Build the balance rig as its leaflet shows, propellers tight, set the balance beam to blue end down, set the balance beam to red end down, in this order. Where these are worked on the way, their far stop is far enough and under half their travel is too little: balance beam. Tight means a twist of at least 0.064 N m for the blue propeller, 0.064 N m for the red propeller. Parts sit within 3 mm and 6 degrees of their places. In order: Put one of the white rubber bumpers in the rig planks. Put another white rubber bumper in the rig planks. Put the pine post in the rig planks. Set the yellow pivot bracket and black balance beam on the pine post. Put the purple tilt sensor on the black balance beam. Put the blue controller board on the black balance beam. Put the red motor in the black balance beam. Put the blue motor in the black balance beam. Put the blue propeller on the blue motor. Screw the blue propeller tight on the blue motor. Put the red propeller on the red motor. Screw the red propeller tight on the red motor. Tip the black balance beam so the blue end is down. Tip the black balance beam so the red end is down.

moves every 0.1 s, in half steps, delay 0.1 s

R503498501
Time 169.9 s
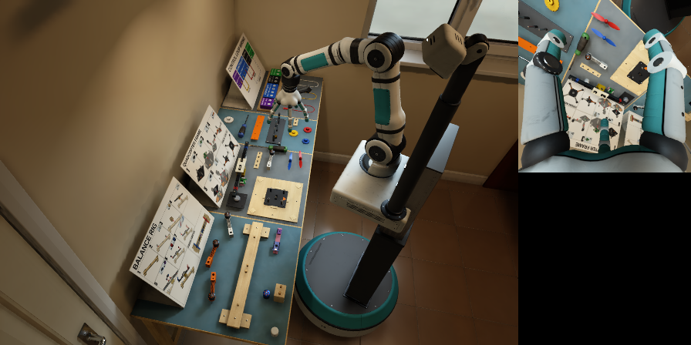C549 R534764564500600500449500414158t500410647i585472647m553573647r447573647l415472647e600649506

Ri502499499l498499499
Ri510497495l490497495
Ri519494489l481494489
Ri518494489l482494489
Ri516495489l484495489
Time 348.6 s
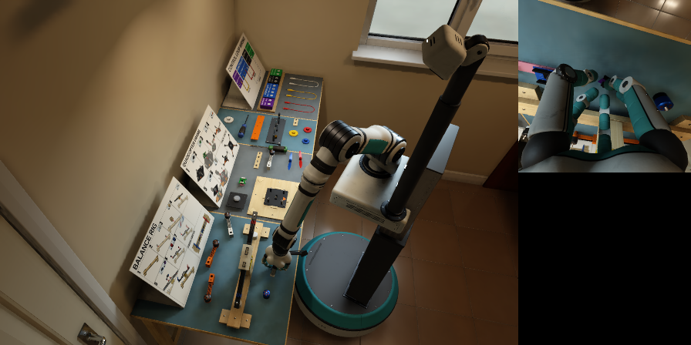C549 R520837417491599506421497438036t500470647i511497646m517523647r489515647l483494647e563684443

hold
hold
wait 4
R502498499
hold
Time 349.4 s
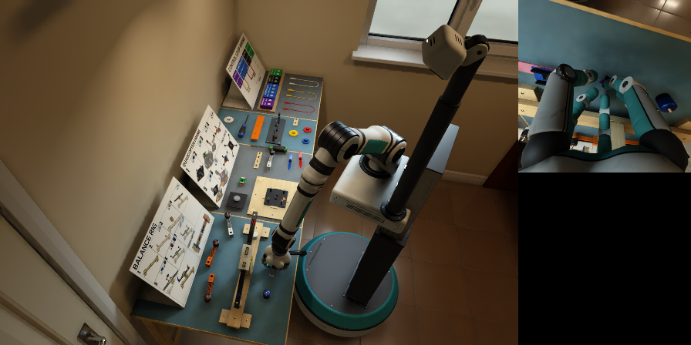C549 R519838418491599506421497438036t500470647i511497646m517523647r489515647l483494647e562685443

hold
hold
R500500500
R500504500
R502504499
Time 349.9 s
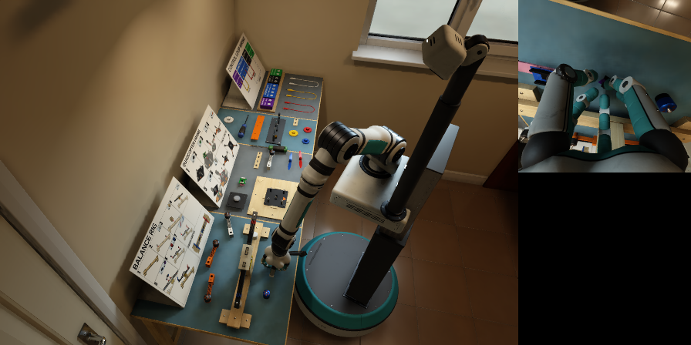C549 R519839418491599506421497438036t500470647i511497646m517523647r489515647l483494647e562685443

R503504501
hold
R501502502
R502500499i501499501
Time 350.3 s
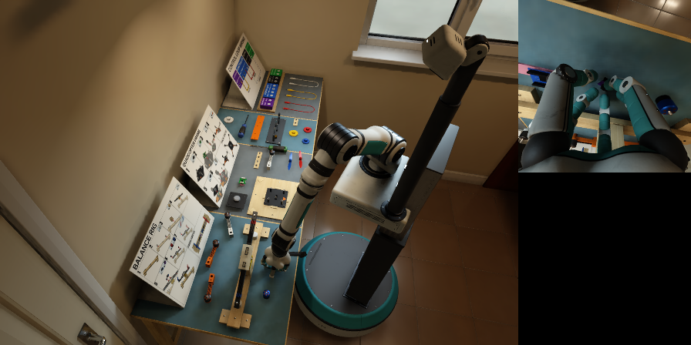C549 R519839417491599506421497438036t500470647i511497646m517523647r489515647l483494647e562686442

R505500497i501499501
R508500498
R508498498
R507498496
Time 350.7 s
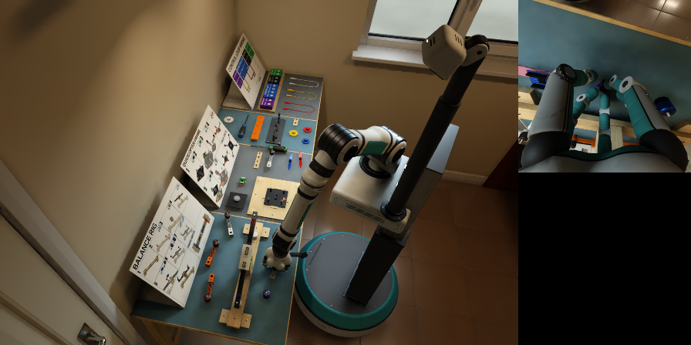C549 R520840417491599506421497438036t500470647i512496647m517523647r489515647l483494647e562686442

R508500498
hold
hold
Rr501499499
hold
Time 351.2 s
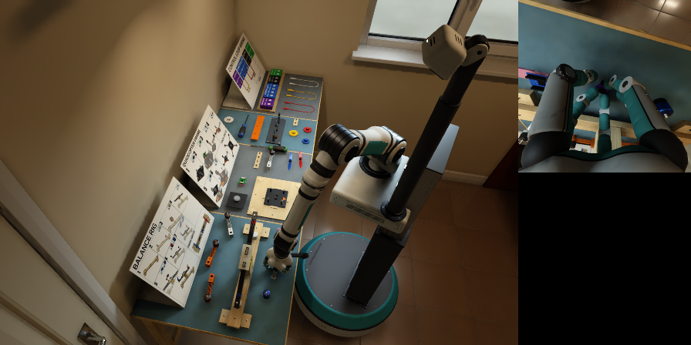C549 R521840416491599506421497438036t500470647i512496647m517523647r489515647l483494647e562686441

Rr502498500l502501500
hold
Rr501498500l502501500
Rr501498500l502501500
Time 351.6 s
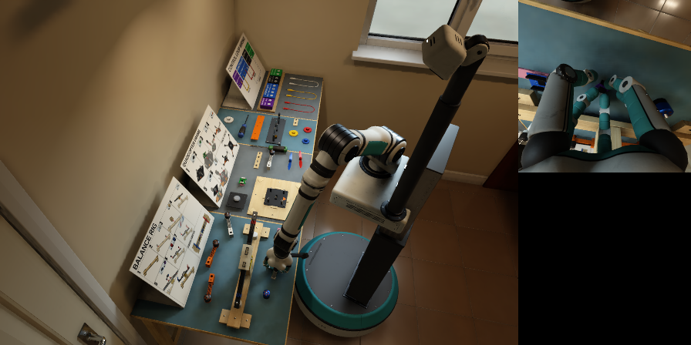C549 R521840416491599506421497438035t500470647i512496647m517523647r490514647l484495647e562686441

Rr501498500l502501500
Rl502501500
Rr501497500l502501500
hold
Rr500497500l502501500
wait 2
R503496501r504495497l507503497
R503492501r506493496l510505494
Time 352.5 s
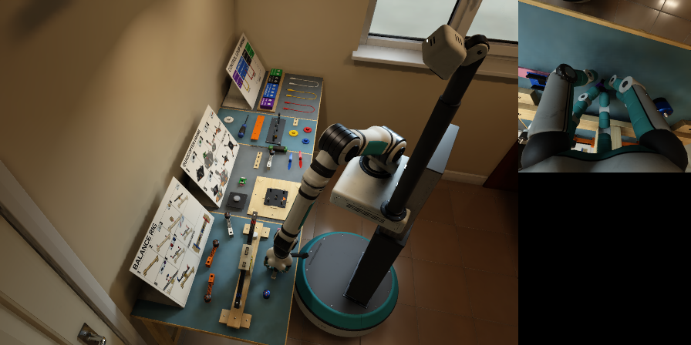C549 R521840416491599506421497438034t500470647i512496647m517523647r491512648l485495649e563686441

R501490502r507492495l512506493
R496490502r501498499l503501498
Rr497500501l498500501
Rr496501501l496500502
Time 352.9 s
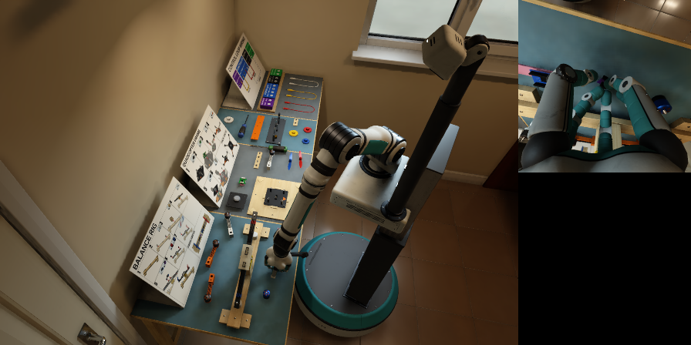C549 R521838416491599506421497438030t500470647i512496647m517523647r497509645l493496645e563685442

Rr497501501
hold
Rr495505500l493498500
Rr495505500
Rr495506500l493498500
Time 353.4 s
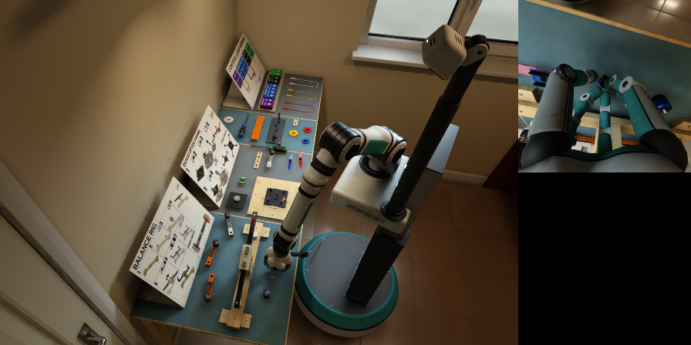C549 R521838416491599506421497438032t500470647i512496647m517523647r493511646l488496646e563685442

Rr496506500l493498500
Rr495507500l492498500
Rl493498501
hold
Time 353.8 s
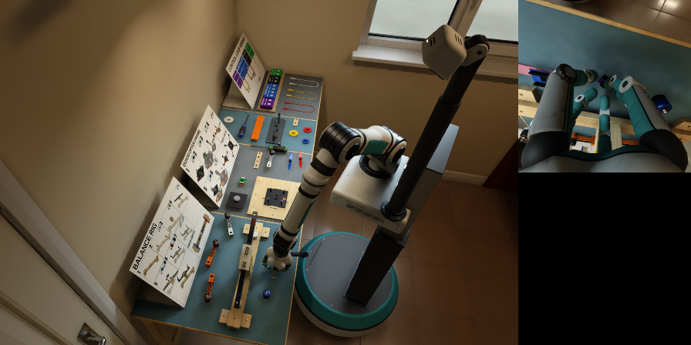C549 R521838416491599506421497438038t500470647i512496647m517523647r487518646l480493646e563685442

hold
Rl499500500
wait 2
R497498504
R495498507
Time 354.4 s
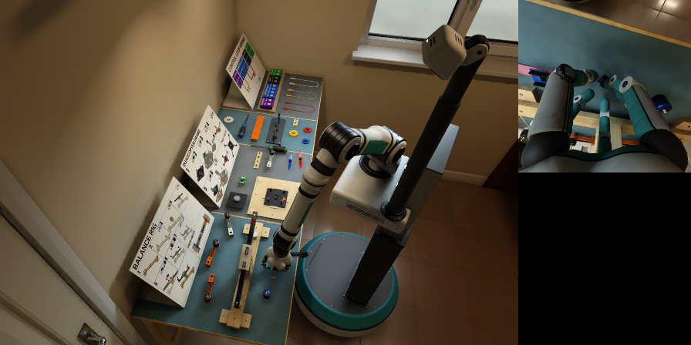C549 R521838416491599506421497438041t500469647i512496647m517523647r485521646l475492647e563685442

R495500507
R496502505
hold
R501498502
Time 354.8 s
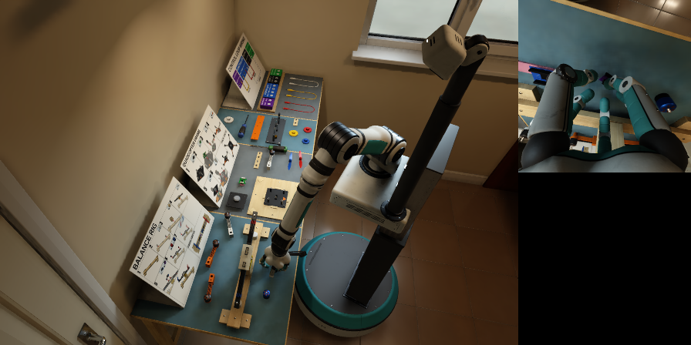C549 R519839417491599506421497438041t500469647i512496647m517523647r485521646l475492647e562685443

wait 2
R506498499
R511498499
R511498499
R507500501
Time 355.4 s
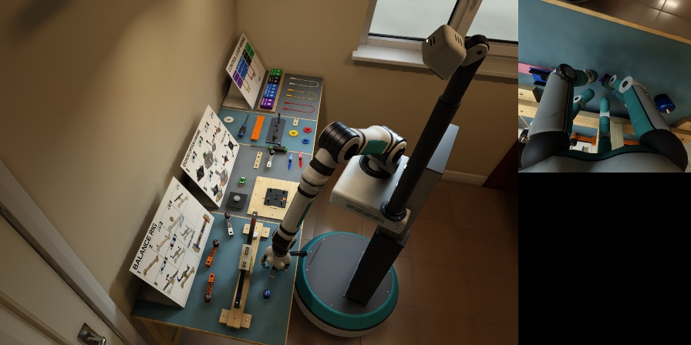C549 R520838417491599506421497438041t500469647i512496647m517523647r485521646l475492647e563685442

R504502500
R503504501
R503504501
R503504501
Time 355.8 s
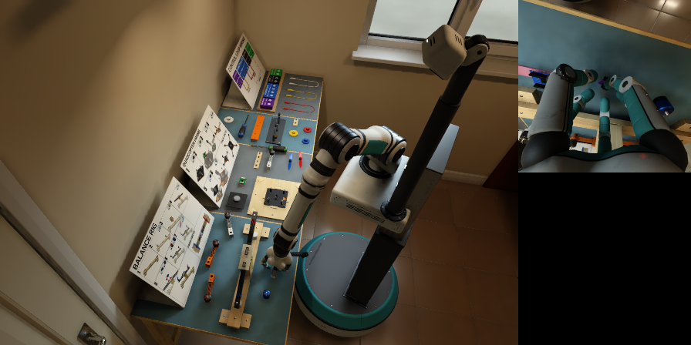C549 R521839417491599506421497438041t500469647i512496647m517523647r485521646l475492647e563685442

hold
R504502500i500501500
R506502499i501501500
R508500498
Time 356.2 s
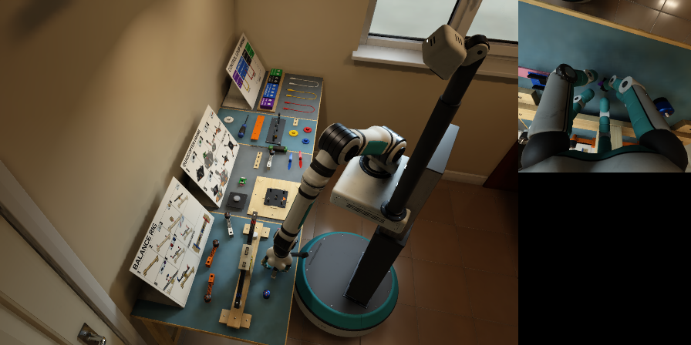C549 R521840417491599506421497438041t500469647i511496646m517523647r485521646l475492647e562686441

R508498498i502500501
R507498496i501500501
Ri500499500
R503498501
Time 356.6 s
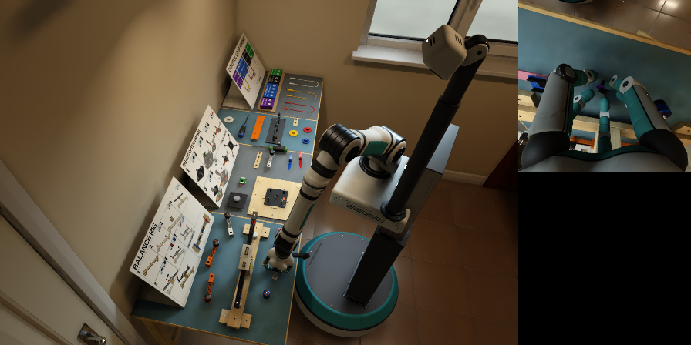C549 R523840416491599506421497438041t500469647i512497647m517523647r485521646l475492647e563686441

hold
hold
R499494503
R499490503
R497488504
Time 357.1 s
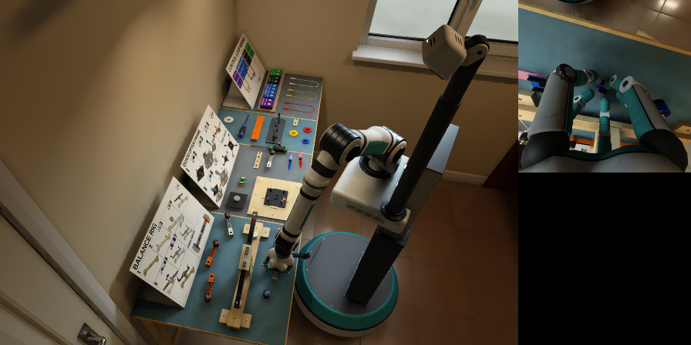C549 R522839416491599506421497438041t500469647i512496646m517523647r485521646l475492647e563686441

R494490505
R492494506
R492496506
R493498508
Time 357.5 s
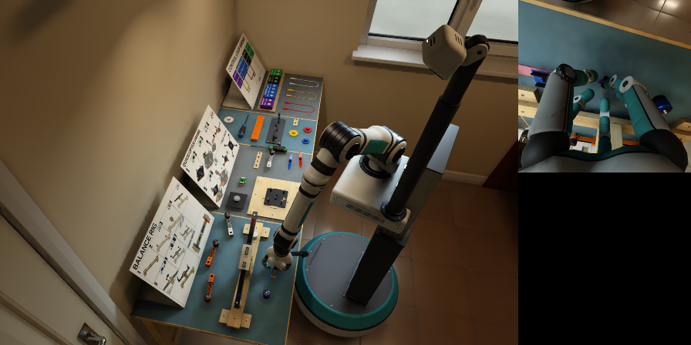C549 R521838417491599506421497438041t500469647i512496646m517523647r485521646l475492647e563685442

R495502507
R497504504
R500504500
R502504499
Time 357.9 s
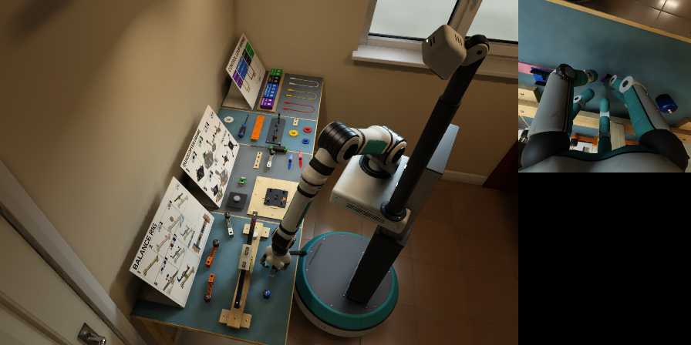C549 R520839418491599506421497438041t500469647i512496646m517523647r485521646l475492647e562685443

R502504499
R504502498
R505502497
R508502498i501501502
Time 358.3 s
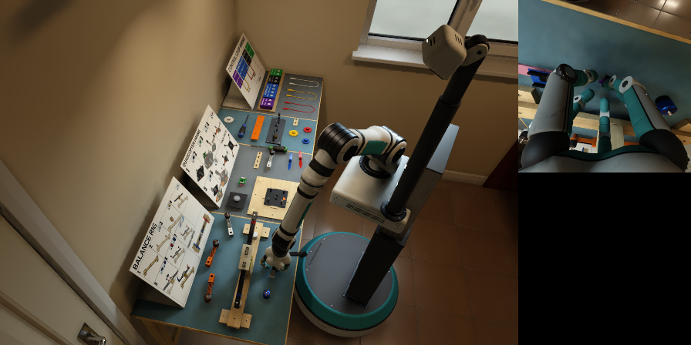C549 R520840417491599506421497438041t500469647i510496646m517523647r485521646l475492647e562686442

R508502498i503501503
R508500498i505501504
R508500498i510499505
R507500496i514498506
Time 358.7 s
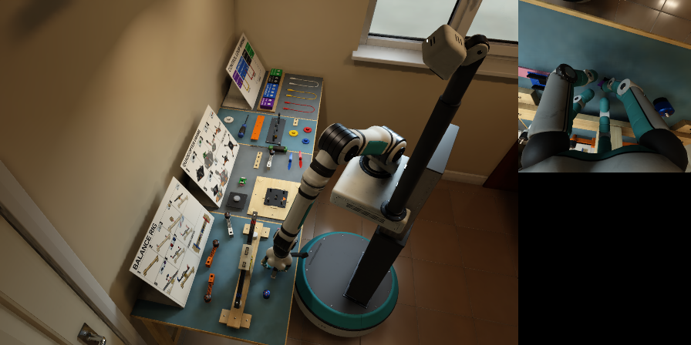C549 R521840417491599506421497438041t500469647i507498645m517523647r485521646l475492647e562686442

Ri513498505
R506502499i511498504
Ri510498503
Ri511497503
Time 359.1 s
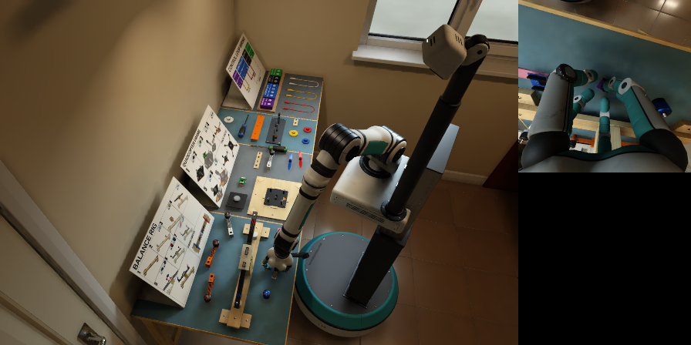C549 R522839416491599506421497438041t500469647i509498646m517523647r485521646l475492647e563686441

Ri512496504
Ri512495506
Ri509495505
Ri504497504
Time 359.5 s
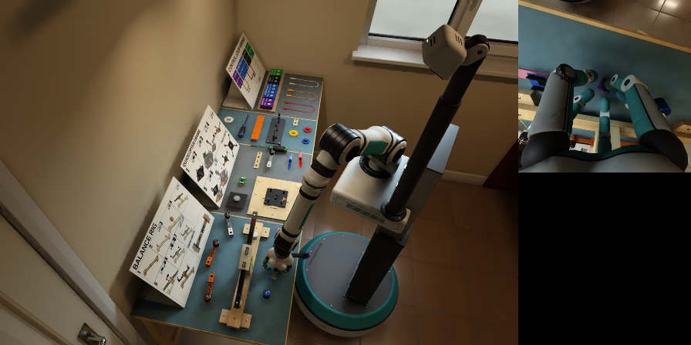C549 R522839416491599506421496438041t500469647i513496646m517523647r485521646l475492647e563686441

Ri500498502
R501502502i497500500
Ri495502498
Ri497502498
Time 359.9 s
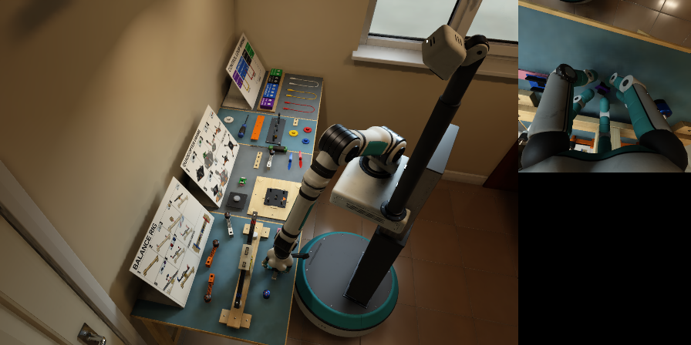C549 R522840416491599506421497438041t500469647i514494648m517523647r485521646l475492647e563686441

hold
Ri497502499r504494500l507502500
hold
Rr504494500l507502500
Rr504494500l507502500
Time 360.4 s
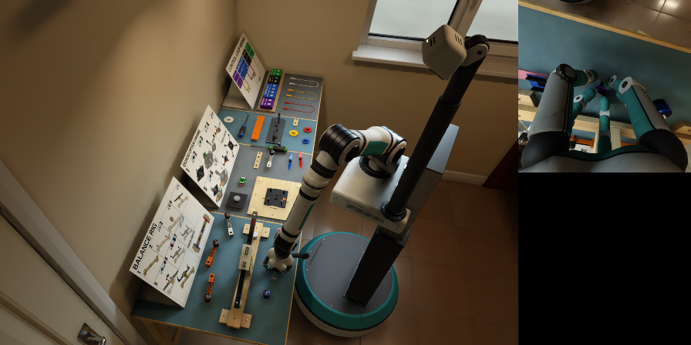C549 R522840416491599506421497438038t500469647i511496647m517523647r487518647l479493647e563686441

Rr504494500l507502500
Rr504494500l507503500
Rr504494499l507503499
Rr504494499l507504498
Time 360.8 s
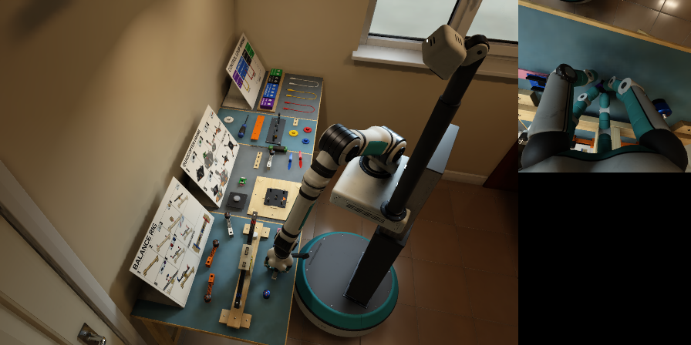C549 R522840416491599506421497438034t500470647i510497647m517523647r491513648l485494648e563686441

Rr504493498l510506496
Rr504491497l510508494
Rr503490495l510509493
Rr501490494l505507495
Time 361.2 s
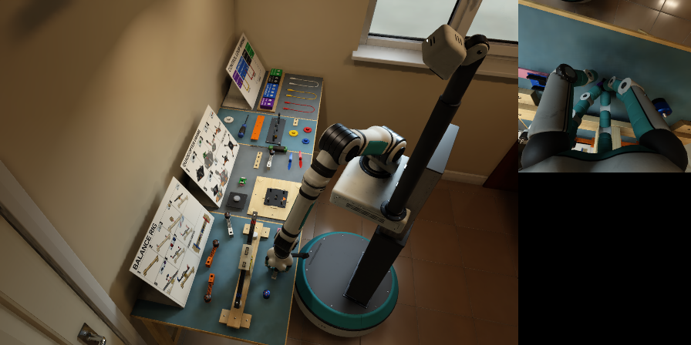C549 R522839416491599506421497438032t500470647i510497647m517523647r494511648l490496647e563686441

Rr498500499l497499500
R503500501i499500500r496502499l496498500
R503494501r497501500l498499500
R501490502499500498500
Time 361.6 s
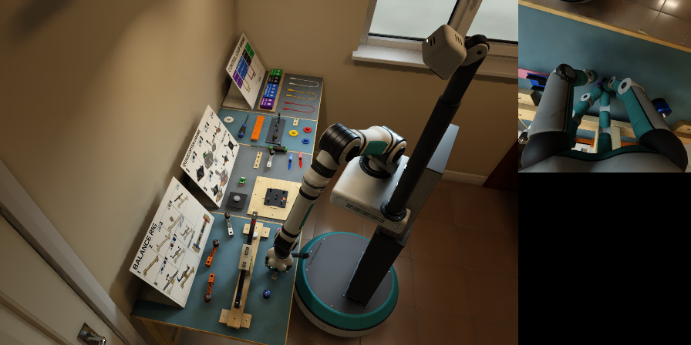C549 R522839416491599506421497438032t500470647i509497646m517523647r493510646l489496646e563686441

R499488503496500497500r501500500
R496488505495500496500r501499500
R492492506495500491500l501501500
R491496505495500491500
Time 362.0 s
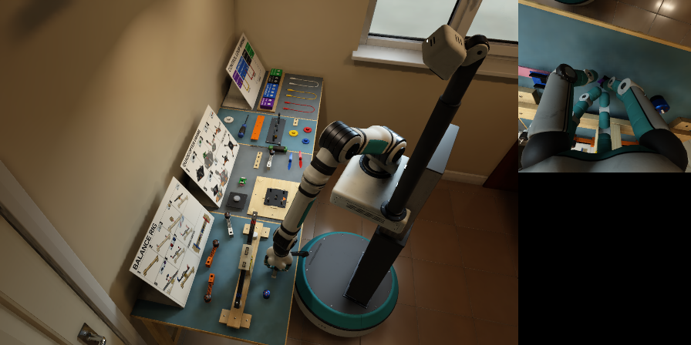C549 R521838416493600505421497438032t500470647i509497647m517523647r492511646l488496646e563684443

hold
hold
hold
Ri507498501r499501500l498500500
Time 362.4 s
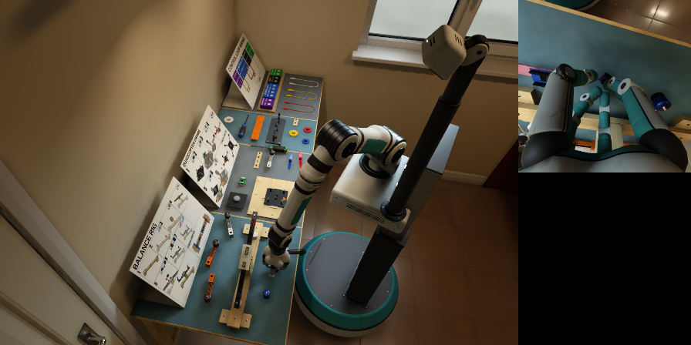C549 R520837417497600503421499438032t500470647i509497647m517523647r492510647l488496647e561685444

hold
Ri507498500
Ri507498500
Ri507498500
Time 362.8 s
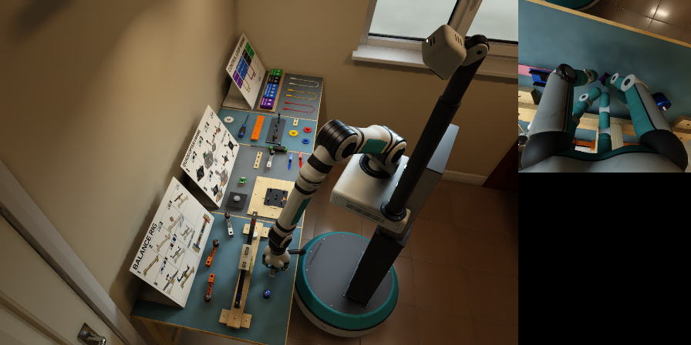C549 R520837417497600503421499439033t500470647i515495647m517523647r492511647l487496647e561685444

Ri507498500
Ri507498499
Ri507498499
Ri508497500
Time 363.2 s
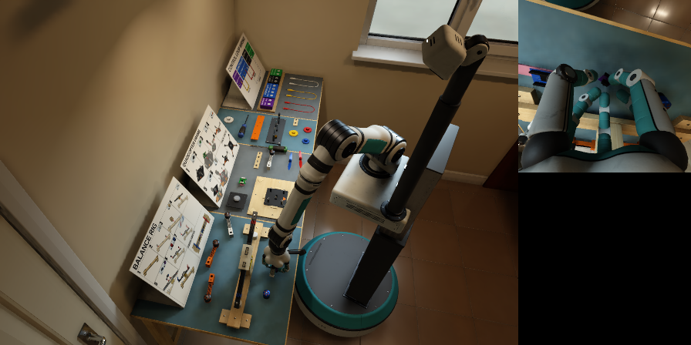C549 R520837417497600503421499439033t500470647i523493646m517523647r492511647l487496647e561685444

Ri509497501
hold
hold
R499502503497500499500
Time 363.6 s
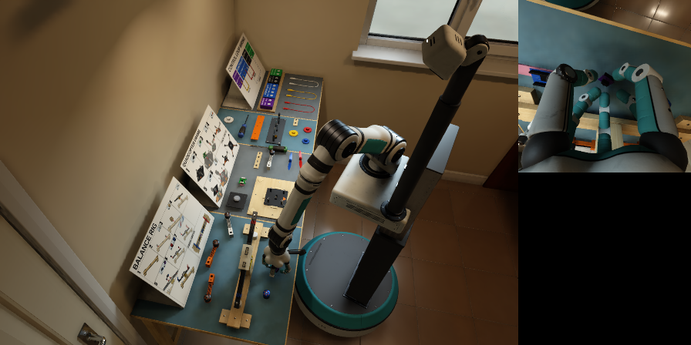C549 R520837417497600503421499439033t500470647i532490647m517523647r492511647l487496647e561685444

R499506503496500497500
R499510503498500496500
R501510502498500496500
R501512502
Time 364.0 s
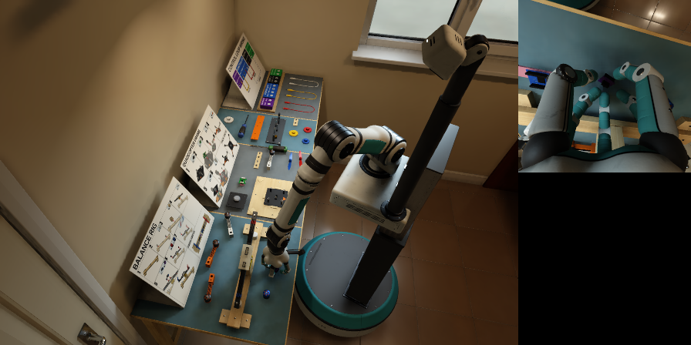C549 R520839417499600501421500438033t500469647i533489647m517523647r492511647l487496647e560686445

R503510501
R504508500
R504504500
R504502500
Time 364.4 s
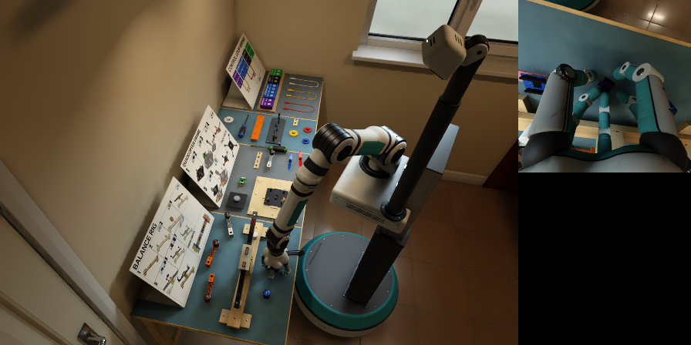C549 R520842417500600501421500439033t500469647i533489647m517523647r492511647l487496647e559688444

hold
Ri501500500
hold
Ri498501501
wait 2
Ri498500500
R501500502500500500500
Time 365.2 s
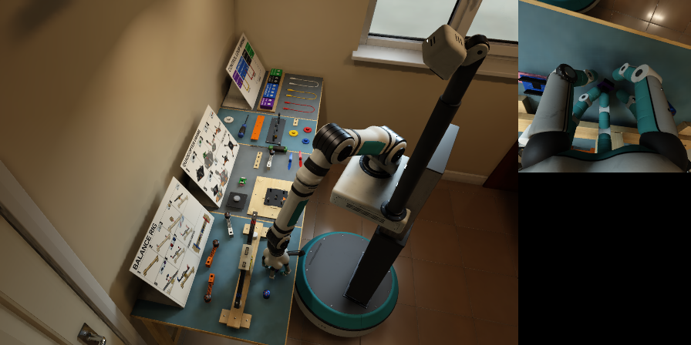C549 R520842417500600500421500438033t500470647i531490647m517523647r492511647l487496647e559688444

hold
hold
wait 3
R501498502498500496500
R501498502495500494500
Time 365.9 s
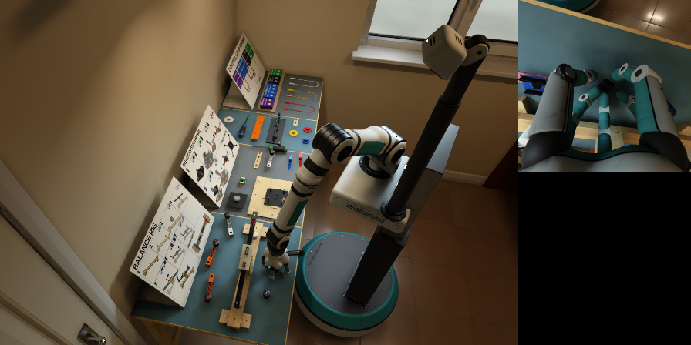C549 R520842417500600500421500438033t500470647i531490647m517523647r492511647l487496647e559688444

R500496500495500494500
R500496500495500496500
hold
R503498501
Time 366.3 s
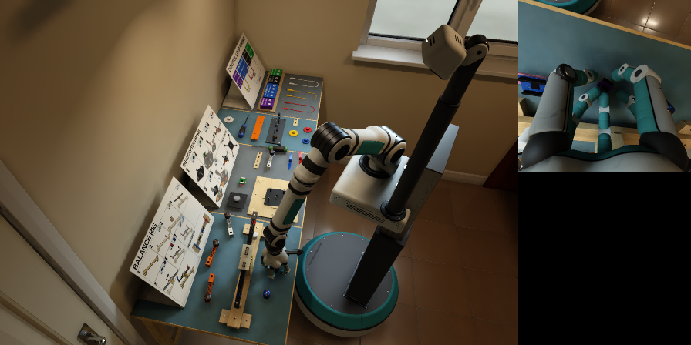C549 R520841416504600497421502438033t500470647i530490647m517523647r492511647l487496647e557689446

hold
hold
Ri498501500
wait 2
Ri498501500
Ri498501500
Ri498501500
Ri498501500
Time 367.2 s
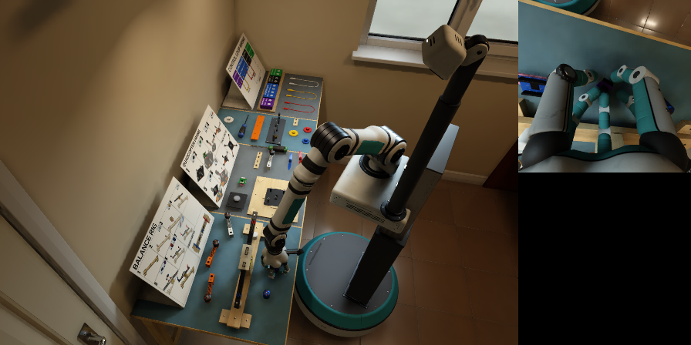C549 R520841416505600497421502438033t500470647i527491647m517523647r492511647l487496647e557688446

Ri498501500
Ri498501500
Ri498501500
Ri498500500
Ri498500500
Ri498500500
Ri498501500
Ri498501500
Ri498501500
Ri498501500
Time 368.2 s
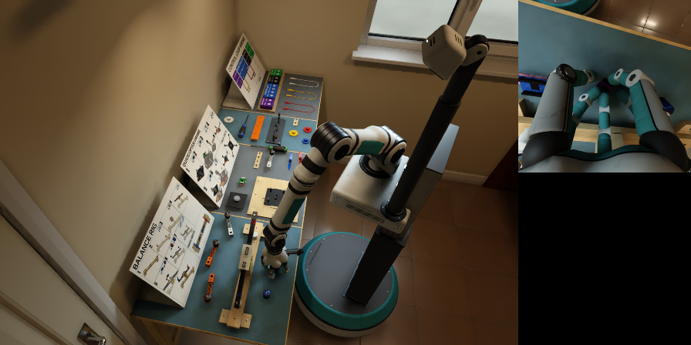C549 R520841416505600497421502438033t500470647i522493647m517523647r492511647l487496647e557688446

Ri498501500
Ri498501500
Ri498500500
Ri498500500
Ri498500500
Ri498501500
Ri498501500
Ri498501500
Ri498501500
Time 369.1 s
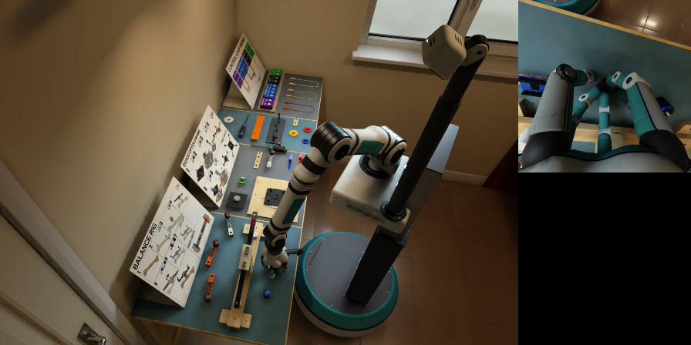C549 R520841416505600497421502438033t500470647i517494647m517523647r491511647l486496647e557688446

R504498500505500506500i498501500
R508498498509500513500i498501500
R510496497510500515500i497500500r501500500
R508496498510500515500l501499500
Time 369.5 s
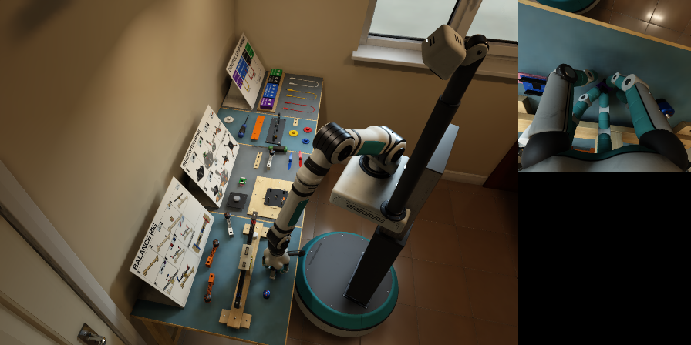C549 R521841416499600501421499438033t500470647i517495648m517523647r491511647l486496647e559688444

R506496499510500515500r502500500l502499500
R506494499510500515500i496500499r503500499l503499499
R506494499511500517500r504499499
R506496499511500517500i495501498r503499498l504499498
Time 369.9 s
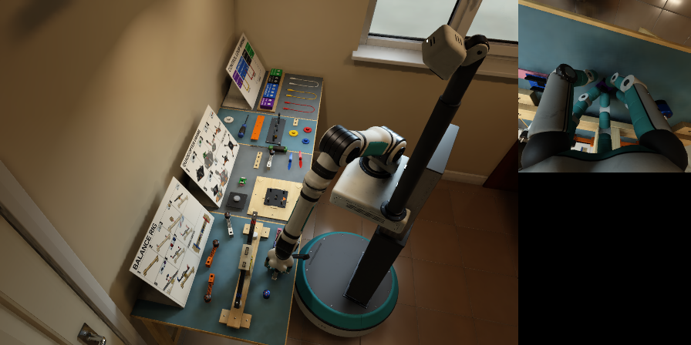C549 R522840416487599509422495438033t500470647i516494649m517523647r492512647l486495647e563686440

R507496496513500516500
R507496496514500518500
R507496496512500519500
R508498498512500519500
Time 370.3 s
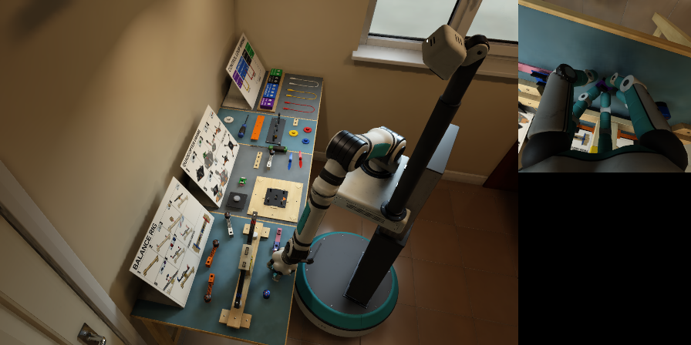C549 R523840415475595518423491437032t500470647i516494649m517523647r494512646l487494647e567687435

R508498498511500517500
R507498496510500515500
R507498496510500515500
R505498497507500514500
